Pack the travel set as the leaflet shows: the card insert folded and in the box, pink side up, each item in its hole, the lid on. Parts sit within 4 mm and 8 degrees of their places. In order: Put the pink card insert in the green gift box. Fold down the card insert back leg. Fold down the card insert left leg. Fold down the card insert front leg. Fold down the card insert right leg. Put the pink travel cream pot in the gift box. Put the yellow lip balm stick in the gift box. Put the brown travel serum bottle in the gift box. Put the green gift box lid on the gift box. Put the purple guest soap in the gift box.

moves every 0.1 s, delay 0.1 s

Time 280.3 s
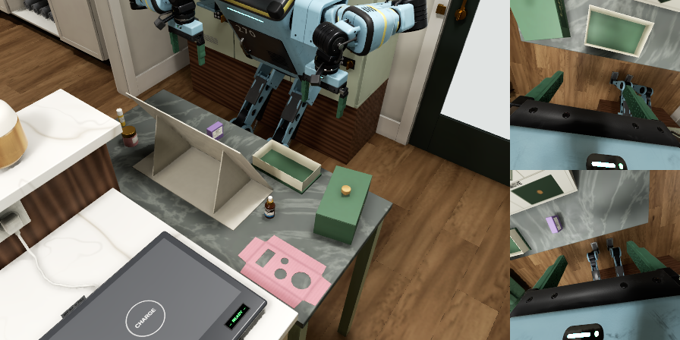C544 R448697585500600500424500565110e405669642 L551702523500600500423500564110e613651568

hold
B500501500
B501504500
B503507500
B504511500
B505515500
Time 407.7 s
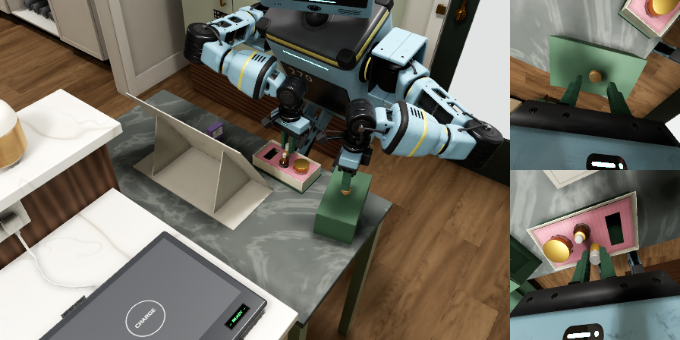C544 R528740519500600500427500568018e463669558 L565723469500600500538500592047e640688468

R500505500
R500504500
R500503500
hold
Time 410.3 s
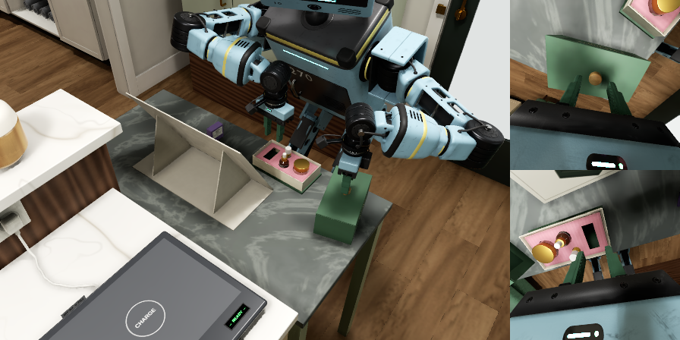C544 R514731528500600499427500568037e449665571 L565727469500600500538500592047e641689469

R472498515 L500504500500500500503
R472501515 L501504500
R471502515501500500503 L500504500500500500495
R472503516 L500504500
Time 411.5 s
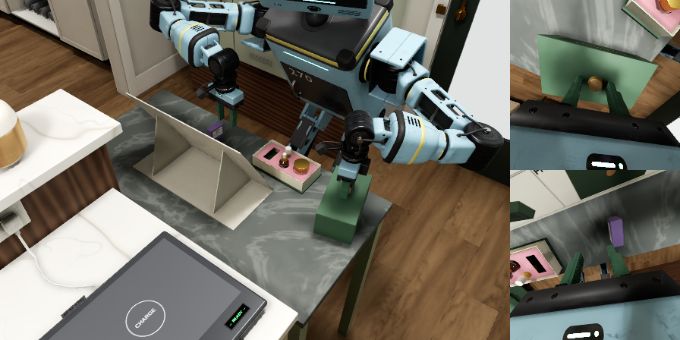C544 R478733547501600500426501567045e430669606 L565732469500600500538500592043e641691469

R481508510 L500503500
R487507508501500500500 L500503500
R491505506 L500502500
R495503503
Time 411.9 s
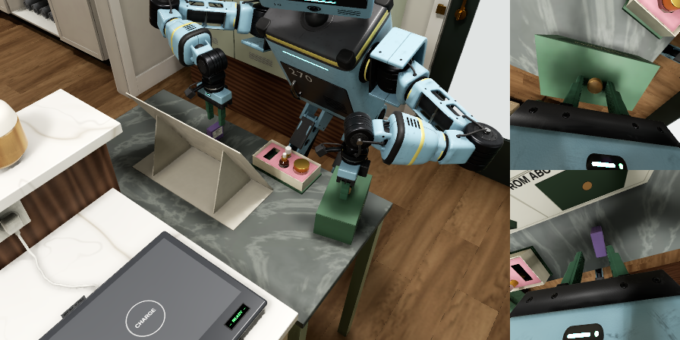C544 R470736551500600500426500567042e427671615 L565734469500600500538500592040e642692469

hold
hold
hold
R500502499
R500504499500500500503
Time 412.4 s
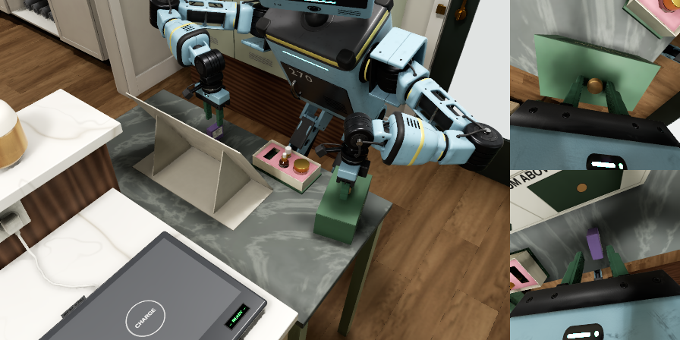C544 R469737552500600500426500567042e427672616 L565734469500600500538500592040e642692469

R500507500
R499509500500500500495
R499512500500500500495
R500514500
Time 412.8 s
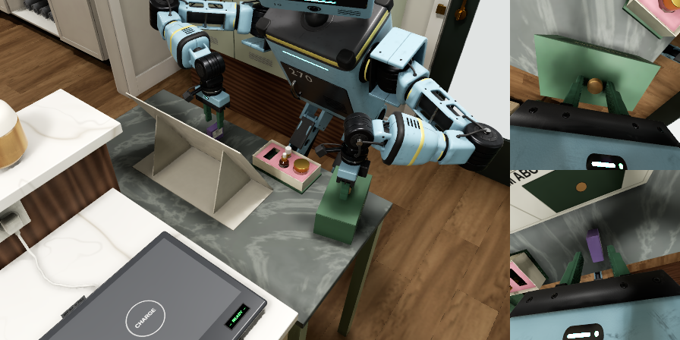C544 R469741552500600500426500567045e427674615 L565734469500600500538500592040e642692469

R500513500e500503498
R500510499
R500507499499500500495
R500506500
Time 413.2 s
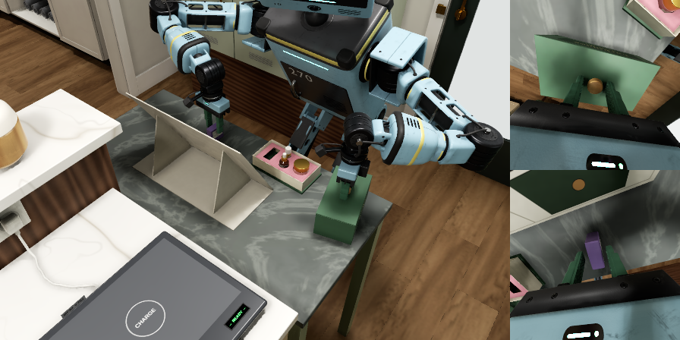C544 R469745552500600500426500567040e427675615 L565734469500600500538500592040e642691469

hold
R500501500
hold
hold
hold
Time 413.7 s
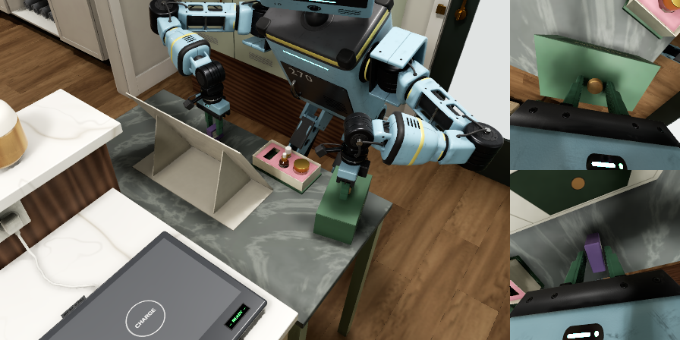C544 R469747552500600500426500567035e427676615 L565734469500600500538500592040e642691469

hold
R500500500500500500475 L500500500500500500470
hold
hold
hold
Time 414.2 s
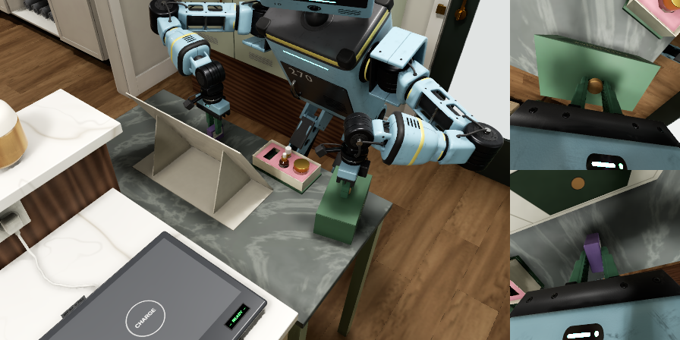C544 R469747552500600500426500567023e427676615 L565734469500600500538500592025e642691469

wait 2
R500496500
R501492499
R503489498
R506488497
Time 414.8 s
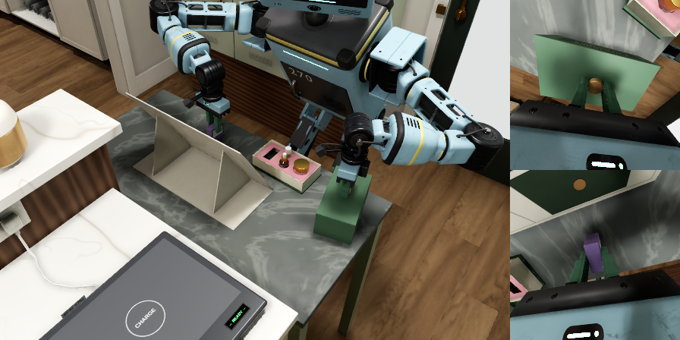C544 R469745551500600500426500567023e427675615 L565734469500600500538500592024e642691469

R510487493
R514486490
R516487489
R518487489500499500500
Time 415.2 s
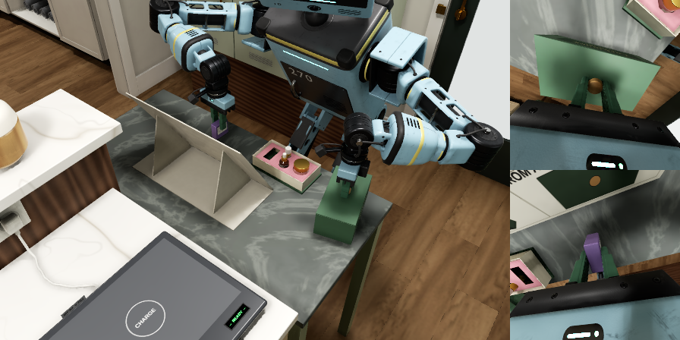C544 R474739548500600500426500567023e428673610 L565734469500600500538500592024e642691469

R518487488e507489479
R518488488
R519491488500499500500
R520493489
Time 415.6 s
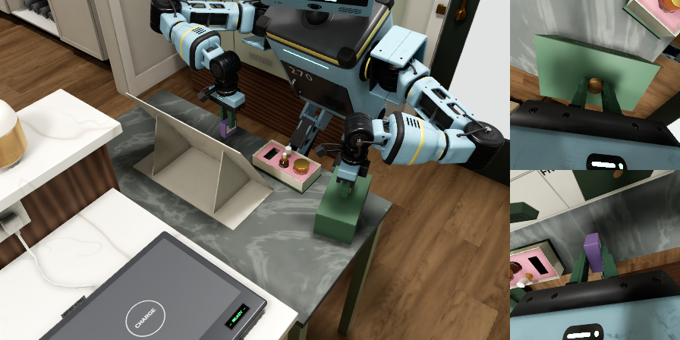C544 R482734543500600500425500566023e431668602 L565734469500600500538500592024e642691470

R521494488500499500500
R521496487
R521498487500499499500e512494478
R521498487
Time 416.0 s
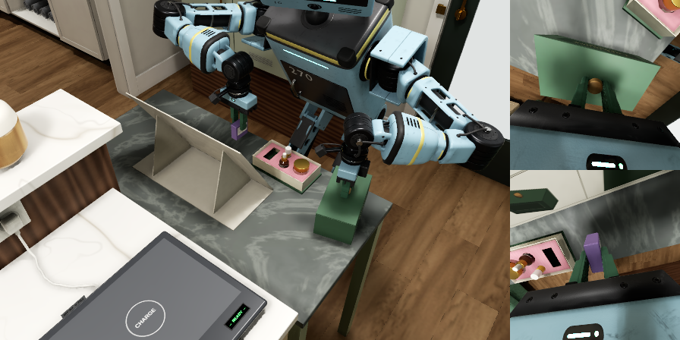C544 R491732538500600500424500565023e435667592 L565734469500600500538500592024e642691470

R521498487500499500500
R522498487
R522499488499499500500
R521498488499498500500
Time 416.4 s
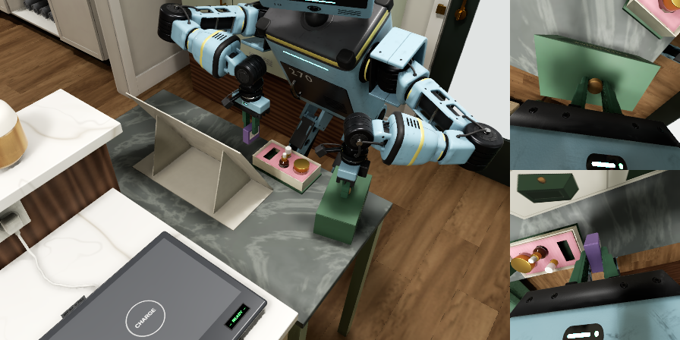C544 R500731532500600500423500564023e441665582 L565734469500600500538500592024e641692469

R520499487
R520500487
R520502487
R519504487
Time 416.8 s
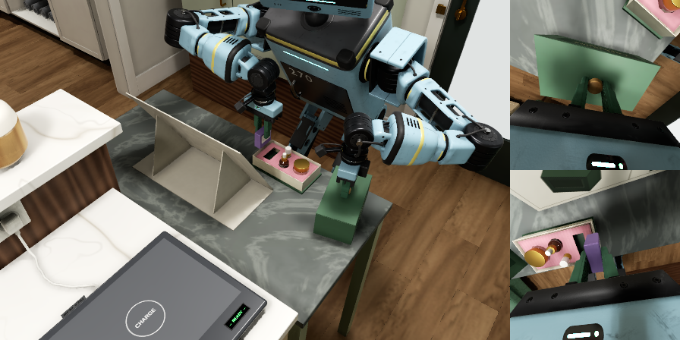C544 R509731527500600500422500563023e447665573 L565734469500600500538500592024e641692469

R515506489e513501486
R510507492
R505507496
R503507498
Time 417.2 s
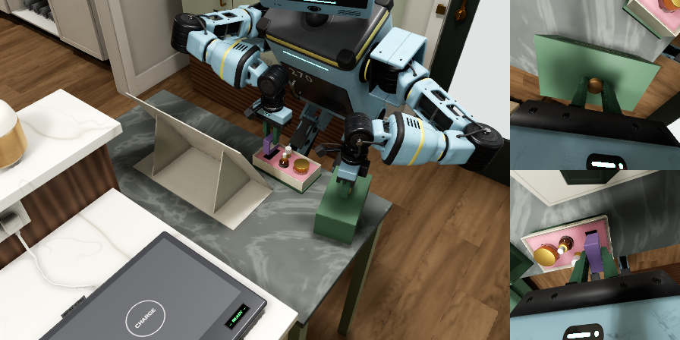C544 R515734523500600500422500563023e453666567 L565734469500600500538500592024e641692469

R501504499
hold
hold
R499502501
R498503501
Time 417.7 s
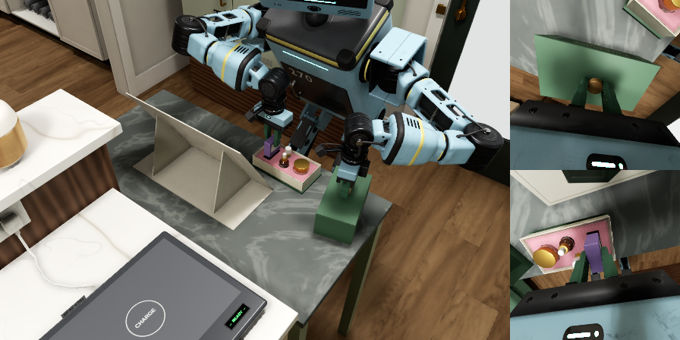C544 R516735522500600500422500563023e453667566 L565734469500600500538500592024e642692469

R499503500
R500504500
R500504500
R500504500
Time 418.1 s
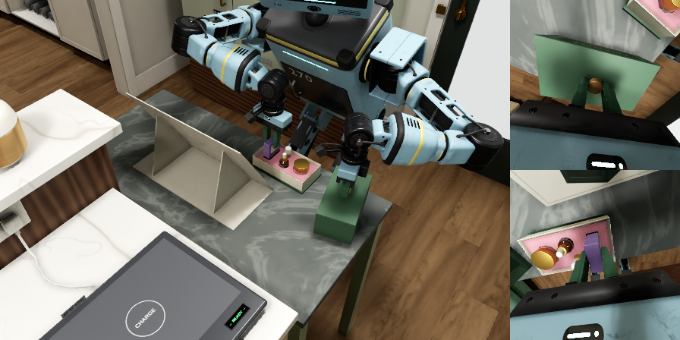C544 R515737522500600500422500563023e453668566 L565734469500600500538500592024e642692469

R500504500
R500504500
hold
R500501500
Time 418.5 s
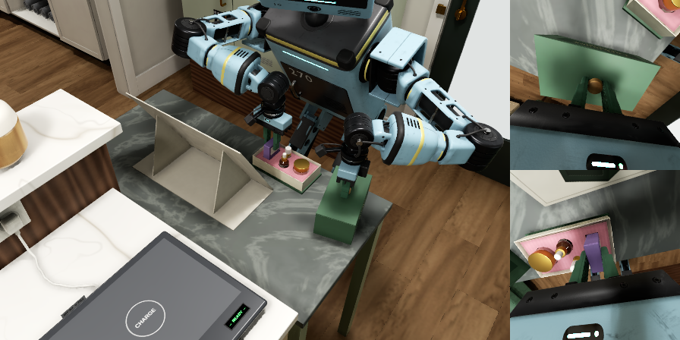C544 R515739522500600500422500563023e453669566 L565734469500600500538500592024e642692469

hold
hold
R500503500
R500506500
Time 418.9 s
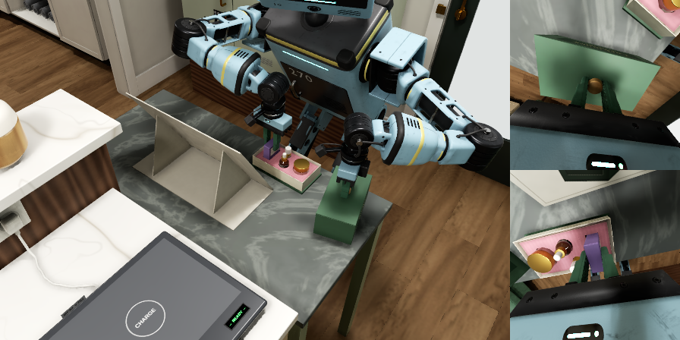C544 R515739522500600500422500563023e453669566 L565734469500600500538500592024e642692469

R500508500
R500509500
R501508500
R501507500
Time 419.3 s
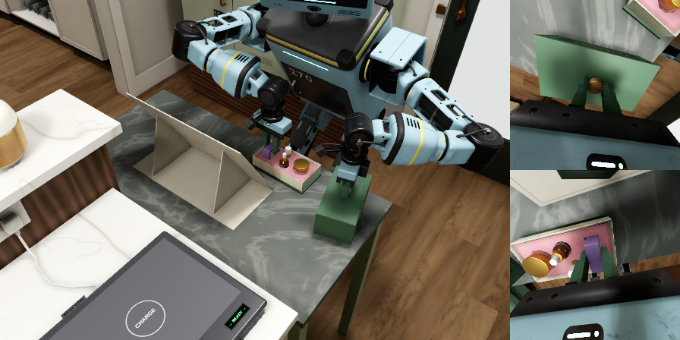C544 R516743522500600500422500563023e453672565 L565734469500600500538500592024e642692469

R500505500
R499503500
R500502500
R500501500
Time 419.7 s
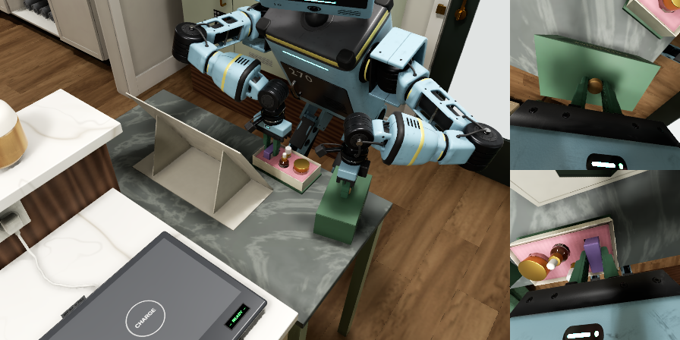C544 R515745522500600500422500563023e453673565 L565734469500600500538500592024e641692469

hold
hold
R500500500500500500514
R500500500500500500510
hold
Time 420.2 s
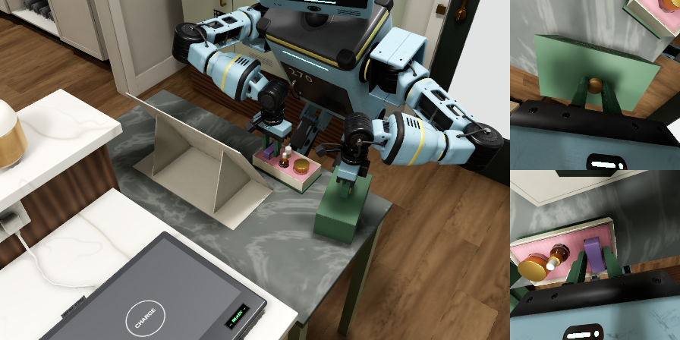C544 R515745522500600500422500563036e453673565 L565734469500600500538500592024e642692469

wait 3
R500496500
R500491500
R500486501
R499482502500500500506
